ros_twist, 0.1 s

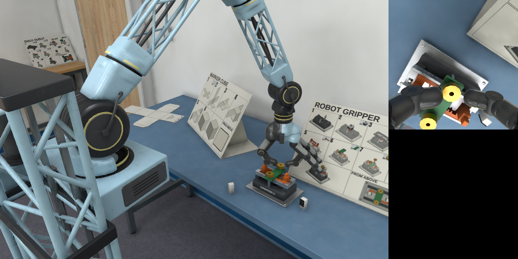R 607 -234 93, 1 -2 -100, 39 -92 2, 26, tips 0 -25 158, 30 124 157, 0 24 160, -30 124 157. Base. Camera -289 -628 717, 67 60 -44, 64 -77 -6

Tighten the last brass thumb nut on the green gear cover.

twist: {linear: {x: 0.000, y: 0.000, z: 0.000}, angular: {x: 0.00, y: 0.00, z: 0.00}}
gripper: {position: 0.025}
thumb: {thumb_x: 0.000, thumb_y: 0.000, thumb_z: 0.000}
index: {index_x: 0.000, index_y: 0.000, index_z: 0.000}
middle: {middle_x: 0.000, middle_y: 0.000, middle_z: 0.000}
ring: {ring_x: 0.000, ring_y: 0.000, ring_z: 0.000}
cmd_vel: {linear: {x: 0.000, y: 0.000}, angular: {z: 0.00}}
